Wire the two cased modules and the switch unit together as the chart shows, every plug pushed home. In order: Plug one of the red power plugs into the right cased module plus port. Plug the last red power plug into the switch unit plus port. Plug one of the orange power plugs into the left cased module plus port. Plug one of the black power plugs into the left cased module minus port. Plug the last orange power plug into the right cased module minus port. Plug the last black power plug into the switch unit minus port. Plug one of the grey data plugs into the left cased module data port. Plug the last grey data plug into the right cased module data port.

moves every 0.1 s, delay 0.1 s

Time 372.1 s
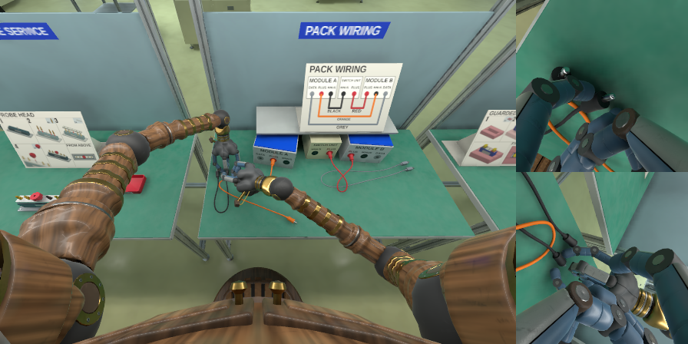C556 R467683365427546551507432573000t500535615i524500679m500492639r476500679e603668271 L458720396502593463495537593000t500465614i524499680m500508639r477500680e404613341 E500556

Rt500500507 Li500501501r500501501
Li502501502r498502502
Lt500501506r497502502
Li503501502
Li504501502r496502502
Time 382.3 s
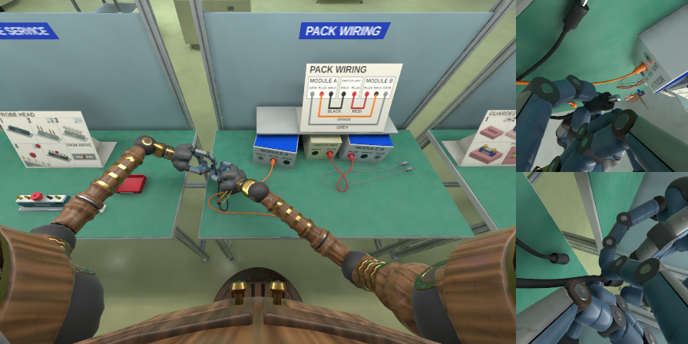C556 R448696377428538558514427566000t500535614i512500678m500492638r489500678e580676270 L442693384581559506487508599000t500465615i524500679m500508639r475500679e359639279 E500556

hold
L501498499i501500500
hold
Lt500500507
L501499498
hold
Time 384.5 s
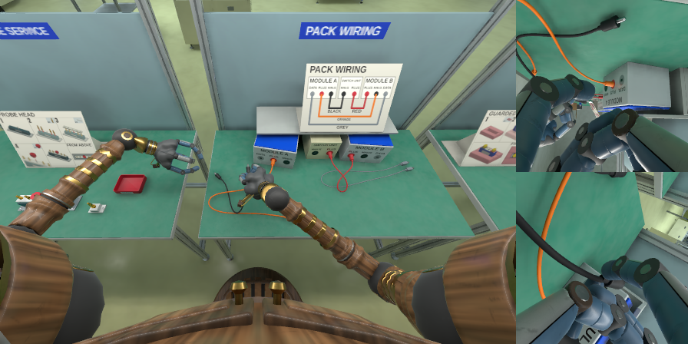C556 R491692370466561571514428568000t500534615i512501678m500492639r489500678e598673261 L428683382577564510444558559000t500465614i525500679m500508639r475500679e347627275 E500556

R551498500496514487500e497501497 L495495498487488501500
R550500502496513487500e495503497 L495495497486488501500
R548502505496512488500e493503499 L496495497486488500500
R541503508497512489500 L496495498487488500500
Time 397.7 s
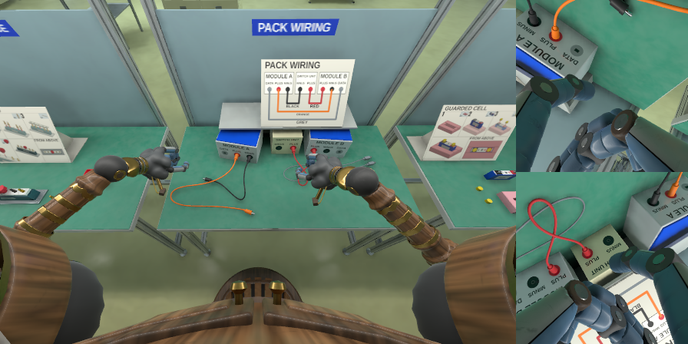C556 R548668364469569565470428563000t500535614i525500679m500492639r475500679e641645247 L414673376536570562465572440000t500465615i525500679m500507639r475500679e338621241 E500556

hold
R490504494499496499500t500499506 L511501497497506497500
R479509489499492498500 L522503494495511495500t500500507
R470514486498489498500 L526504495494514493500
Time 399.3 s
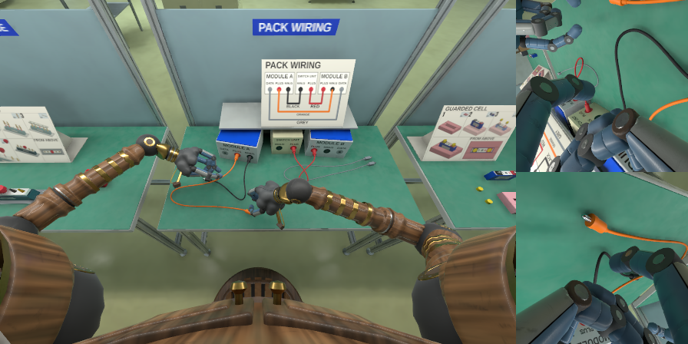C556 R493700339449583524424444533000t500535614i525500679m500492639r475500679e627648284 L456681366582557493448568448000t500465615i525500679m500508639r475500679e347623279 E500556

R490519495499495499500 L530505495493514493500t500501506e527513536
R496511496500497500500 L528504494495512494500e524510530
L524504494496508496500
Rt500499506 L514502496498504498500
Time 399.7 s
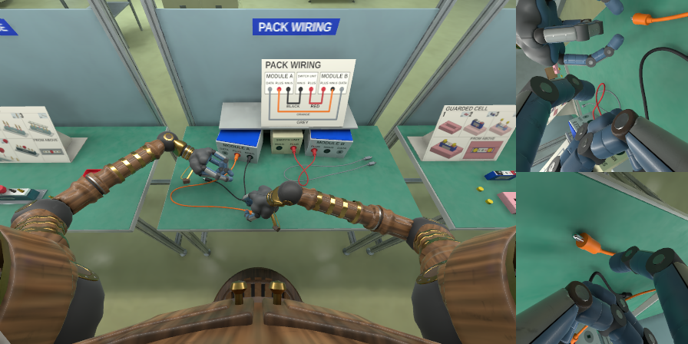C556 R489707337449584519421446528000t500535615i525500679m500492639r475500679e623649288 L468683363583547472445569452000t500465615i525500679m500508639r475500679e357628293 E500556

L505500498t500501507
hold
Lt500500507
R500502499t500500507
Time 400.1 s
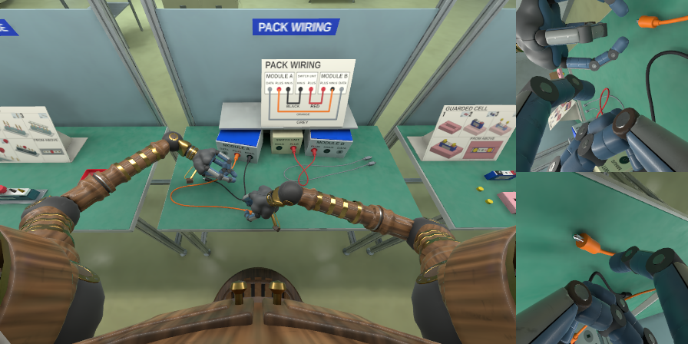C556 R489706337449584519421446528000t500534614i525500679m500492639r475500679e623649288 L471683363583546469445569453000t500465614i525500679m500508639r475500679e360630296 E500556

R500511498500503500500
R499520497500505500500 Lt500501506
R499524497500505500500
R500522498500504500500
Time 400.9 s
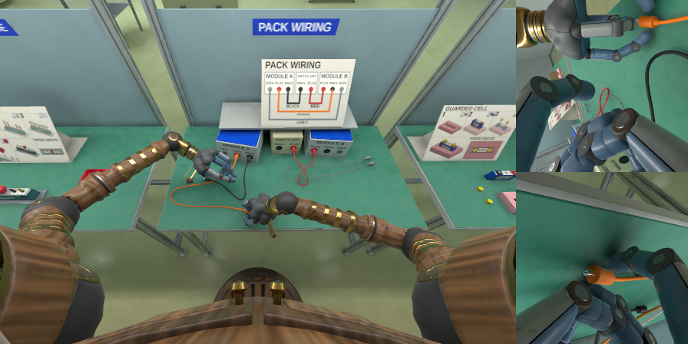C556 R488720337450584522423446534000t500534614i525501679m500492639r475501679e620654283 L471683363583546469445569453000t500465614i525500679m500508639r475500679e360630296 E500556

Rt500500507r500499501
Ri500498501r500498501
Ri492498500r508498500 Lt500501506
hold
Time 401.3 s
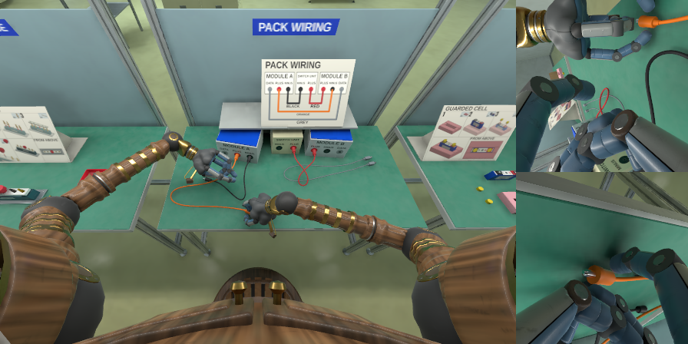C556 R488720337450584522424446534000t500535614i524501679m500492639r476501679e620654283 L471683363583546469445569453000t500465615i525500679m500507639r475500679e360630296 E500556

Rr508497499
Rt500499506r508496499
Rr508496499 Lt500500507
Rr508495499
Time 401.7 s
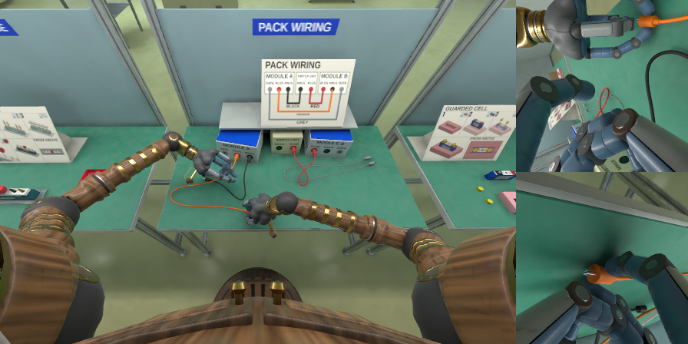C556 R488720337450584522424445534000t500535615i519500679m500492639r483500680e620654283 L471683363583546469445569453000t500465614i525500679m500508639r475500679e360630296 E500556

Rr510495497
Rt500500507
Ri496499498
Ri495499498 Lt500501506
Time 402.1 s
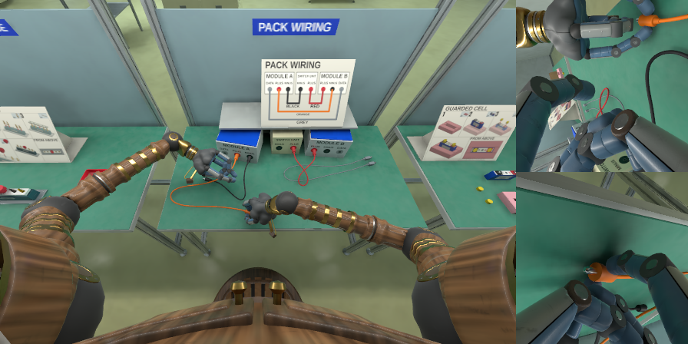C556 R488719337450584523424445534000t500535614i520500680m500492639r485500680e620654282 L471683363583546469445569453000t500465615i525500679m500507639r475500679e360630296 E500556

hold
hold
Rt500499506
R500500498 Lt500500507
R500491498501498499500
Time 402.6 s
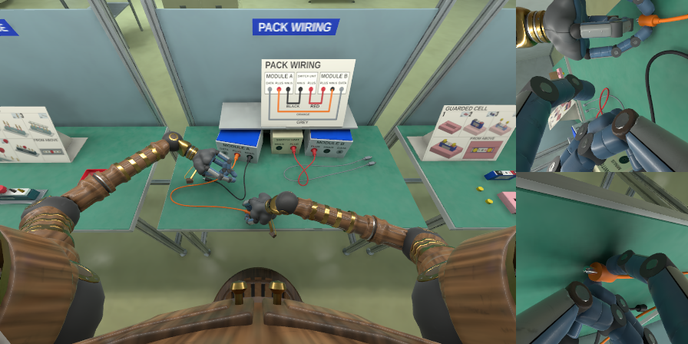C556 R488719337450584523424445534000t500535615i520500680m500492639r486500680e620654282 L471683363583546469445569453000t500465614i525500679m500508639r475500679e360630296 E500556

R501480499505497498500i494499497r507497497
R502475501510494497500
R502476501513492496500
R502478501514491496500 Lt500501506
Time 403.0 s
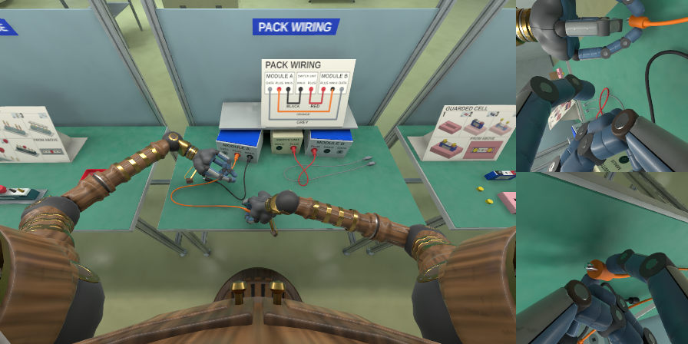C556 R489713337452583527420445526000t500534614i521499680m500492639r486496681e622652285 L471683363583546469445569453000t500465615i525500679m500508639r475500679e360630296 E500556

R503480503515491496500
R504482504516491496500
R505483504516490496500
R505483505515490496500 Lt500501507
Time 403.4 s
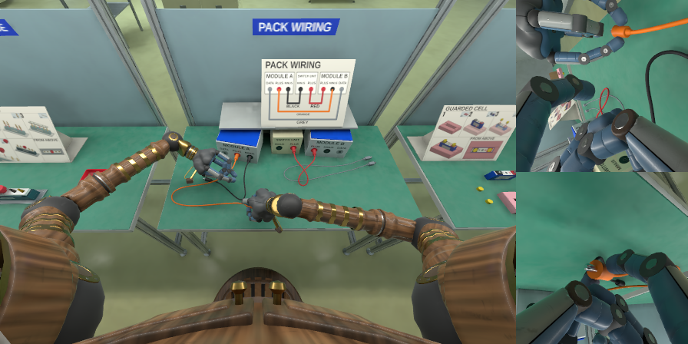C556 R490704339452579539415448502000t500534614i521499680m500492639r486496681e625647289 L471683363583546469445569453000t500465615i525500679m500508639r475500679e360630296 E500556

R506484506515491496500
R507485507515491496500
R508486509515491496500 L502500499t500500507
R509488511516491496500 L509503497500501500500
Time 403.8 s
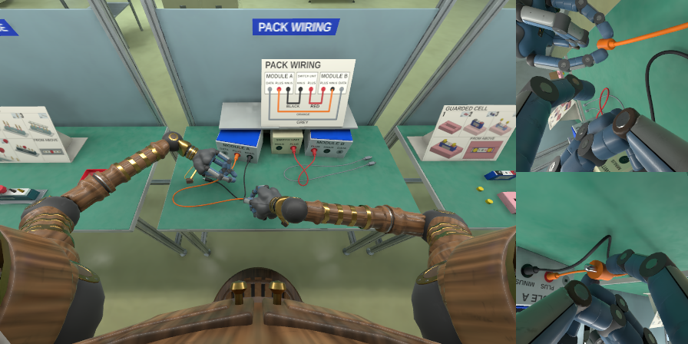C556 R492696343451572549413456477000t500534614i521499680m500492639r486496681e630641292 L471683363583546469445569453000t500465614i525500679m500508639r475500679e360630296 E500556

R510490511516491496500 L516507495500502500500t500501506
R510492512515491496500 L520510494500502500500
R511495513515491496500 L520510494500502500500e511504510
R511500513513492497500 L517509494
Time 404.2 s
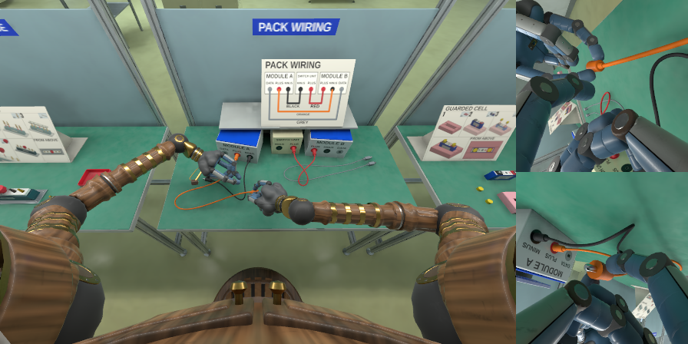C556 R496691349447561559416472454000t500534614i521499680m500492639r486496681e636632293 L477687361583545467444569454000t500465614i525500679m500508639r475500679e364632299 E500556

R510505512510494497500 L513507494501501501500t500500507
R506505507505497498500 L507503495m500508488
R502501501502499500500 L502500497500500500500
hold
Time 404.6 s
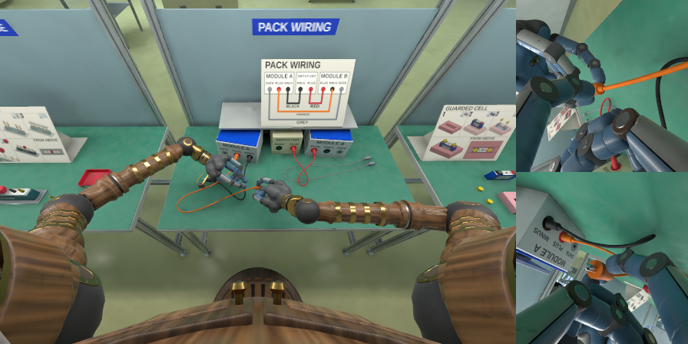C556 R499693354445556562419481445000t500534614i521499680m500492639r486496681e638630292 L482690359582546466443568455000t500465614i525500679m500508639r475500679e365633299 E500556

hold
Lt500501506
hold
R500500500
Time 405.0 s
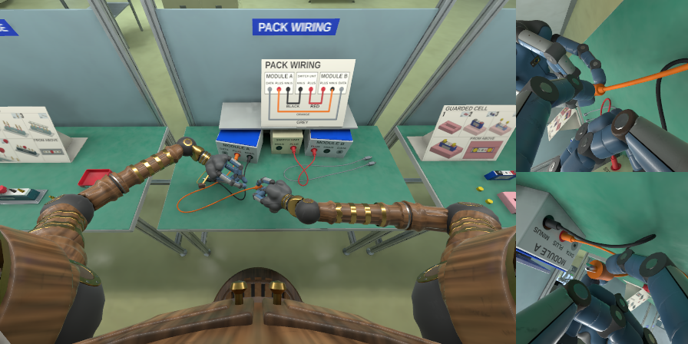C556 R499693354445556562419481445000t500534614i521499680m500492639r486496681e639631292 L482690359582546466443568455000t500465615i525500679m500508639r475500679e366634300 E500556

hold
Lt500500507
R500499499
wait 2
L510504499501503501500
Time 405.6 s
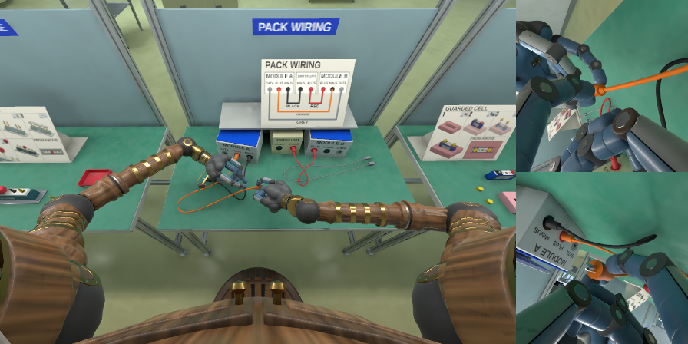C556 R499693354445556562419481445000t500534614i521499680m500491639r486496681e638631292 L482690359582546466443568455000t500465615i525500679m500508639r475500679e366634300 E500556

L519509499501506502500t500501506
L521510497501506502500
L517508495501505502500e514499516
R500499499 L513506494e509499510
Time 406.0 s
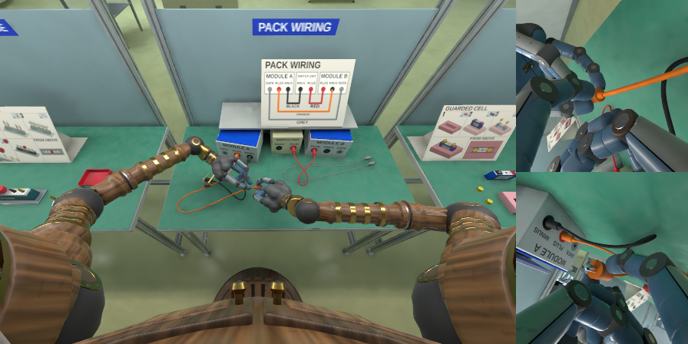C556 R499693354445556562419481445000t500534614i521499680m500492639r486496681e638631292 L488693358579548461439568459000t500465615i525500679m500508639r475500679e371634305 E500556

L509505495t500500507
L504503496
hold
hold
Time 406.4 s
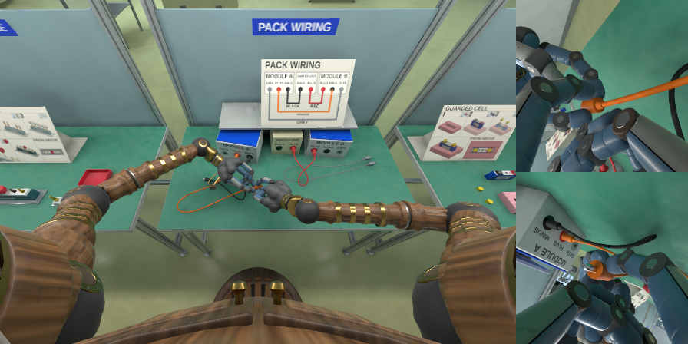C556 R499693354445556562419481445000t500534614i521499680m500492639r486496681e638631292 L492696357577549459437567461000t500465614i525500679m500508639r475500679e373635307 E500556

L500499499
Lt500501506
Li492500500r508500500
hold
Li491500499r509500499
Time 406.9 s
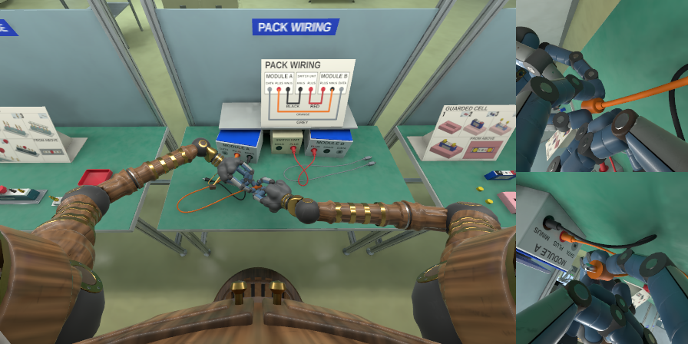C556 R499693354445556562419481445000t500534614i521499680m500492639r486496681e638631292 L492696357577549459437567461000t500465615i522500680m500508639r478500680e373635307 E500556

Lt500500507i488500496r512500496
Li488500495r513500495
Li488500495r513500495
Li487499494r513499493
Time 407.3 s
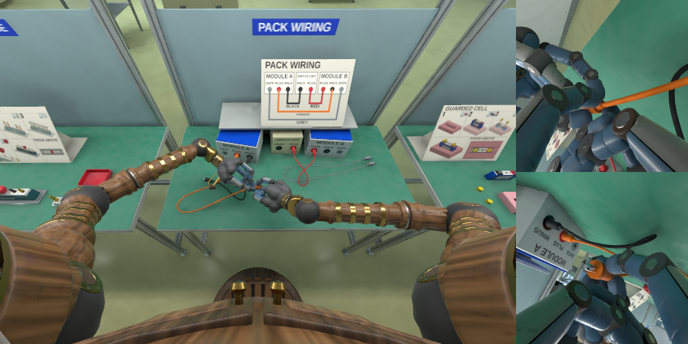C556 R499693354445556562419481445000t500534614i521499680m500492639r486496681e638631292 L492696357577549459437567461000t500465614i513500678m500508639r487500678e373635307 E500556

Lr514499492
Lt500501506
hold
hold
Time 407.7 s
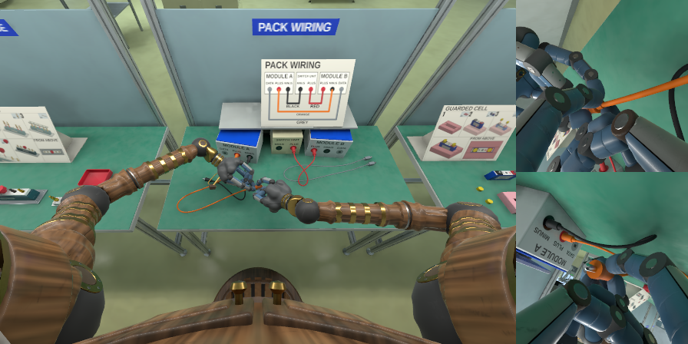C556 R499693354445556562419481445000t500534614i521499680m500491639r486496681e638631292 L492696357577549459437567461000t500465615i512500678m500508639r488500678e373635307 E500556

hold
hold
Ri508502500r492500501
Rt500500506i508503500
Rt500500507i508504500r492500501
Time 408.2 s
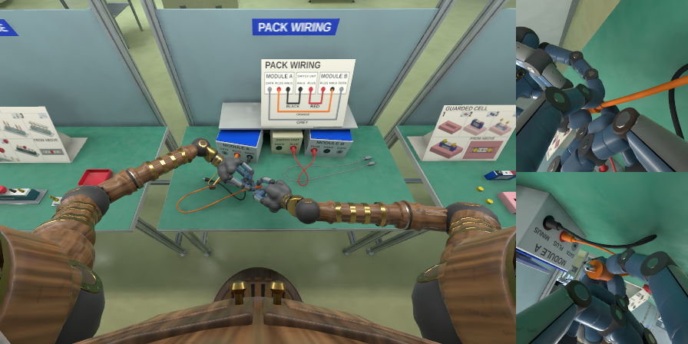C556 R499693354445556562419481445000t500534614i523500680m500492639r484496681e638631292 L492696357577549459437567461000t500466614i512500678m500508639r488500678e373635307 E500556

Ri503501499r492501500
Ri499499499r495503500
Ri497498500r497503499
Ri497498500r499503499
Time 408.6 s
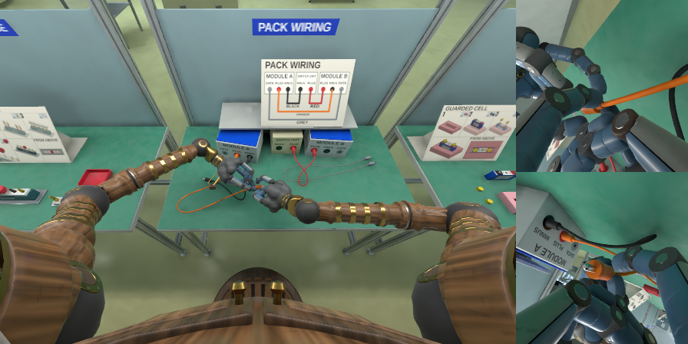C556 R499693354445556562419481445000t500534614i527501679m500492639r475498681e638631292 L492696357577549459437567461000t500466615i512500678m500508639r488500678e373635307 E500556

Rt500500506i498499500r500502498
hold
hold
R510493492
R521486485t500500507
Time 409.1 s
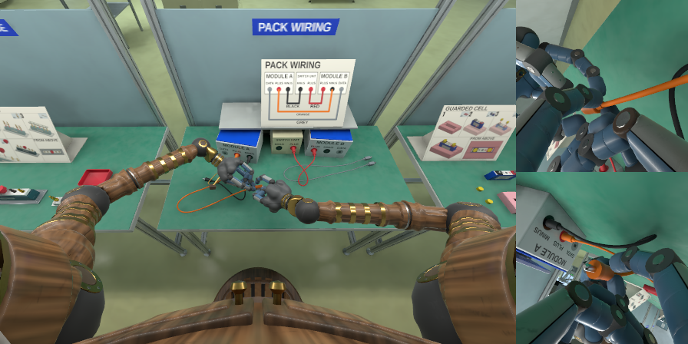C556 R501692353445556562419481445000t500535614i525500679m500492639r475500679e640629291 L492696357577549459437567461000t500466614i512500678m500508639r488500678e373635307 E500556

R533483484498503503500
R542482485495507505500 L502498499
R548484488493510507500 L508496503501497501500
R550487493492512509500 L516493508502494503500
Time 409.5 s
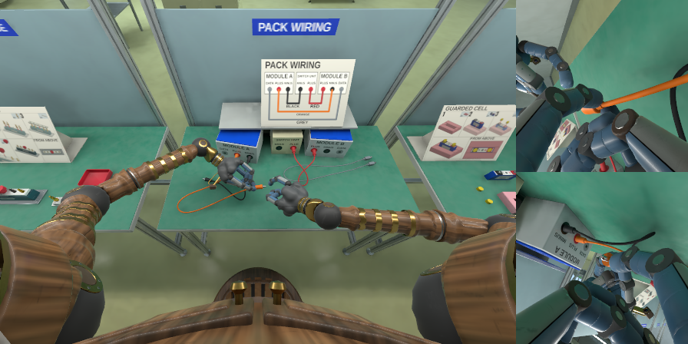C556 R516685347446556563416474452000t500535614i525500679m500492639r475500679e650622280 L493695357577549460437567461000t500466615i512500678m500508639r488500678e373635307 E500556

R551489496491514510500t500499506m500492488 L526493510503489504500e502494508
R552490498491514510500 L534495510504485505500
R551491500492513510500 L538496508504484506500
R551491501492513510500 L538495508505483506500e504487515
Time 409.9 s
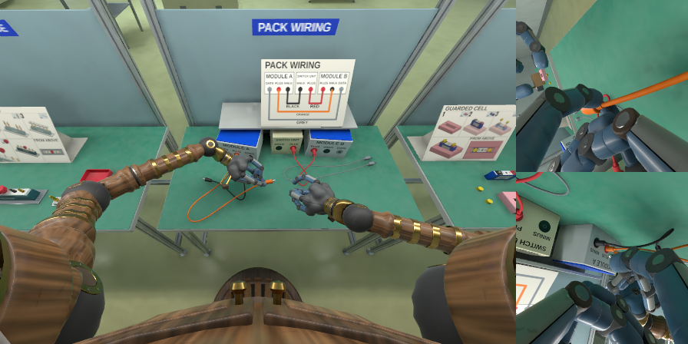C556 R539681347451557566414456475000t500535614i525500679m500492639r475500679e661612257 L505694362579556476440565453000t500466614i512500678m500508639r488500678e374633310 E500556

R550493502492513509500t500500507 L536496508505483506500
R548494503492512509500m500492488 L535496507505484506500
R544494503493512509500 L533497506505485505500
R542494504493511508500 L532497506504485504500
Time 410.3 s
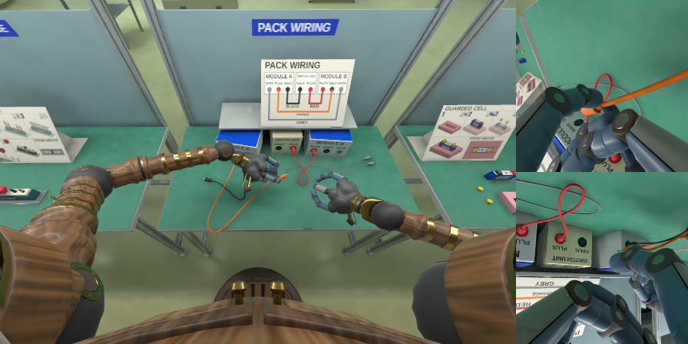C556 R561678348456559568419442497000t500535614i525500679m500492639r475500679e666599240 L522693367576565498446562443000t500466615i512500678m500508639r488500678e377626319 E500556

R542495504493511507500 L532497505504486504500
R543495505493511507500t500499506 L533497506505486505500
R544496505493512508500 L533497507505485506500e536529501
R547495506493512509500 L536497508505483506500e543532500
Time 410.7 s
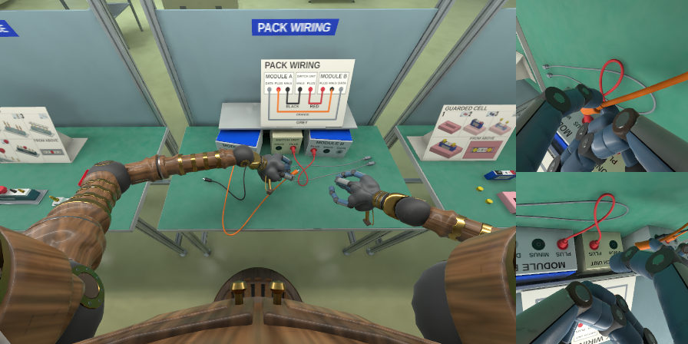C556 R583676351461561569429432521000t500535614i525500679m500492639r475500679e668584230 L538692371569570519455562436000t500466614i512500678m500508639r488500678e391631325 E500556

R550496506492513509500 L538498510505482506500
R551496507491513509500t500500507 L539499510506482506500
R551496508492513510500 L538499510506482506500
R549496509492513509500 L537500510506482506500e562512505
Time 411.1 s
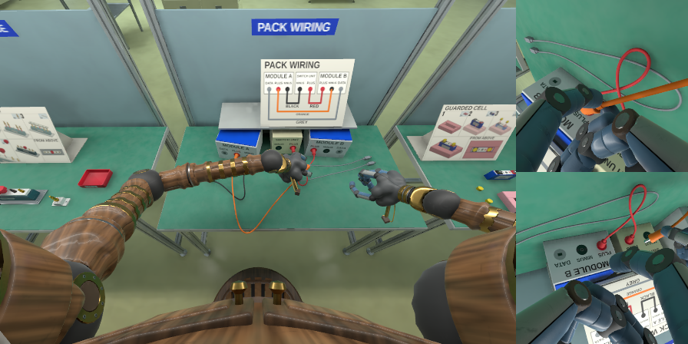C556 R606674354465565568447427543000t500535614i525500679m500492639r475500679e669567232 L555692377554574540466563430000t500466615i512500678m500508639r488500678e414642326 E500556

R547496508492513508500m500492488 L537500510505483506500e563504508
R541497507493511507500 L535500510505484506500e564499507
R536498506494510507500t500499506 L534501510505484506500e565490509
R530497505496508505500 L534501511506484506500e566483509
